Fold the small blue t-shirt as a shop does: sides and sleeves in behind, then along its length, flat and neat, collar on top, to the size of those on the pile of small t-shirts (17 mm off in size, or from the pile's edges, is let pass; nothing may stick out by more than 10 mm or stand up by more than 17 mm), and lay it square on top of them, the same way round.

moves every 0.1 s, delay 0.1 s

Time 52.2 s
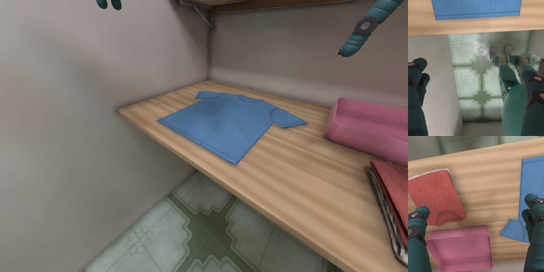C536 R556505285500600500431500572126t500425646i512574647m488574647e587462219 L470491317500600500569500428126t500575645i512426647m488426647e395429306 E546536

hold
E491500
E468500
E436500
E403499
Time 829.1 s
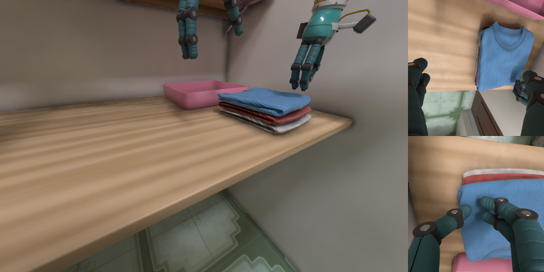C528 R569513348497600500422498437011t500486645i512514647m488513646e611459285 L509490337525595521571467562126t500575645i512427647m488426647e433413288 E502528

R500485500502500500500t500476500i500524500m500524500
R500486500502500500500t500473500i500527500m500527500
R501486500t500472500i500528500m500529500
R501486500501500500500t500470500i500528500m500528500
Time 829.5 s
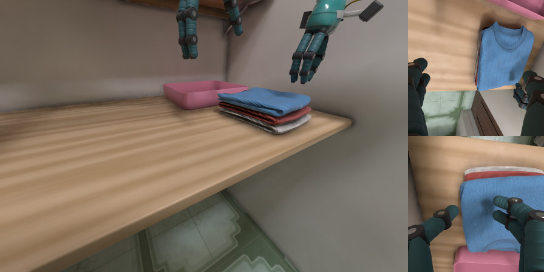C528 R569507348497600503422500437064t500459646i512540647m488539647e612456285 L509490337525595521571467562126t500575645i512427647m488426647e433413288 E502528

R501485500502500500500t500472499i500529499m500529499
R501484500502500500500t500479499i500517500m500517500
R502484500t500490499i500512499m500512499
R502484500501500500500t500496500i500505499
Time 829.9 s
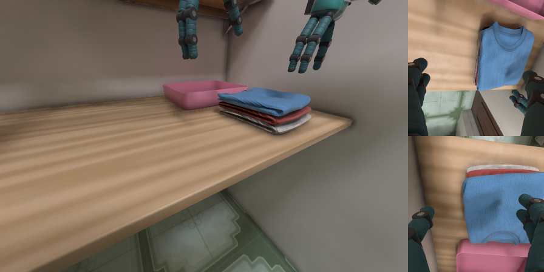C528 R570500348497600505422501437126t500427645i512570647m488570647e613454284 L509490337525595521571467562126t500575645i512427647m488426647e433413288 E502528

R501484500502500500500
R501485500m500501500
R501486500501500500500i500501500
R501487500501500500500
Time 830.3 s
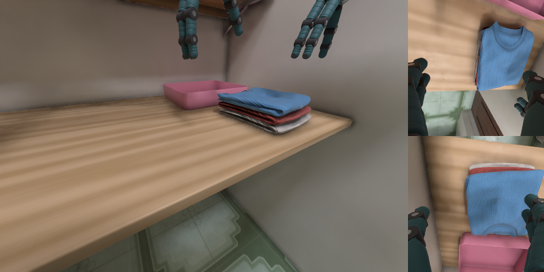C528 R570494348497600507422502437126t500425646i512573646m488574647e613452283 L509490337525595521571467562126t500575645i512427647m488426647e433413288 E502528

R501488500
R501490500501500500500
hold
hold
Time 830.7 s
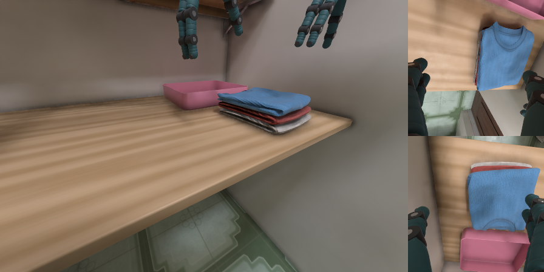C528 R571489348497600509422503437126t500425646i512574646m488574647e613450283 L509490337525595521571467562126t500575645i512427647m488426647e433413288 E502528

R500500500
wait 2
R501499498 L499499497
R502497496500500499500e503495496 L498499493
R503496493 L498499491
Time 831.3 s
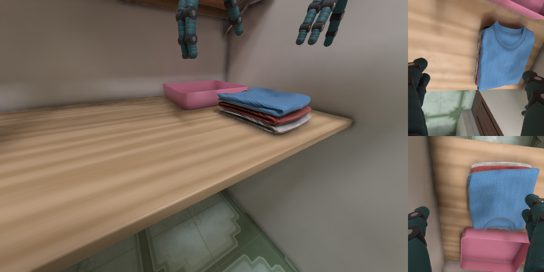C528 R571488348497600509422503437126t500425646i512574646m488574647e613449283 L509490336525595521571467562126t500575645i512427647m488426647e433413288 E502528

R503495491499500499500 L497499491
R505495490 L496499491
R505494490500500499500 L496499490
R505495489500500499500 L496499488
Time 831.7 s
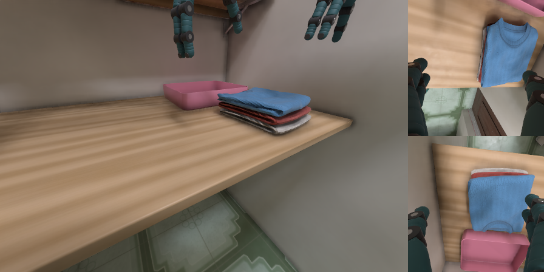C528 R573486343499600508422505437126t500425646i512574646m488574647e616447280 L508489331525594521571467562126t500575645i512427647m488426647e430411285 E502528

R505495488499500499500 L496498488e491499497
R506495489499500499500 L496498488e490502499
R505494490499500498500 L496499488e491501498
R505494490 L496499489e493499497
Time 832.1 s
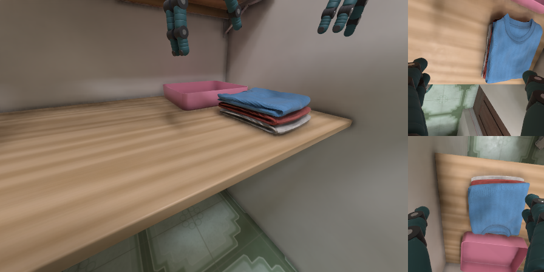C528 R575484339501600508423505437126t500425646i512574646m488574647e618447277 L506489326525594521571467562126t500575645i512427647m488426647e427411285 E502528

R505495490 L497498489
R505495491500500499500 L497499489
R504495491 L497500490e493502499
R504495493 L497499492e492504500
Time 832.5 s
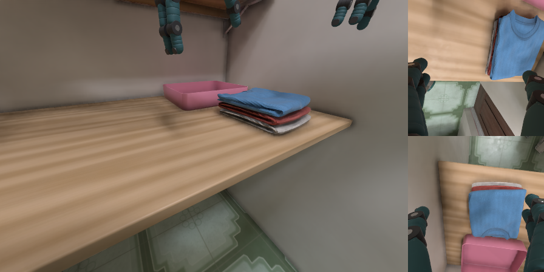C528 R577482335503600507423507437126t500425646i512574646m488574647e620445274 L504488322525594521571467562126t500575645i512427647m488426647e425410283 E502528

R504497494499500499500 L498498494e494504501
L499498497
hold
R500500500
